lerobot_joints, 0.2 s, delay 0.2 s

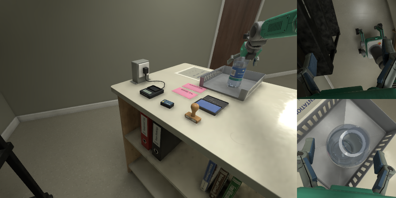R joints 132 36 -11 44 -20 -42 8, 649 -779 148, 48 -38 -79, -62 -79 1, 108. L joints 151 2 -3 71 -1 -80 -3, 564 321 239, 0 0 -100, 0 -100 0, 116. Torso joints 230. Base. Head -21 30. Camera 130 -36 358, 81 -30 -50, -35 -94 0
{"right_j1.pos": 131.7, "right_j2.pos": 35.8, "right_j3.pos": -10.8, "right_j4.pos": 43.9, "right_j5.pos": -19.7, "right_j6.pos": -42.1, "right_j7.pos": 8.5, "right_grip.pos": 93, "left_j1.pos": 151.4, "left_j2.pos": 2.4, "left_j3.pos": -2.5, "left_j4.pos": 71.3, "left_j5.pos": -0.8, "left_j6.pos": -80.0, "left_j7.pos": -3.2, "left_grip.pos": 100, "t1.pos": 229.9, "forward.pos": 0.0, "left.pos": 0.0, "turn_left.pos": 0.0, "pan.pos": -20.7, "tilt.pos": 29.9}

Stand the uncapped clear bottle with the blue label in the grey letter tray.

{"right_j1.pos": 149.4, "right_j2.pos": 31.5, "right_j3.pos": -18.5, "right_j4.pos": 66.5, "right_j5.pos": -26.3, "right_j6.pos": -36.3, "right_j7.pos": 15.7, "right_grip.pos": 93, "left_j1.pos": 151.4, "left_j2.pos": 2.5, "left_j3.pos": -2.5, "left_j4.pos": 71.3, "left_j5.pos": -0.8, "left_j6.pos": -79.9, "left_j7.pos": -3.2, "left_grip.pos": 100, "t1.pos": 230.3, "forward.pos": 0.2, "left.pos": 0.0, "turn_left.pos": 0.0, "pan.pos": -20.6, "tilt.pos": 29.9}
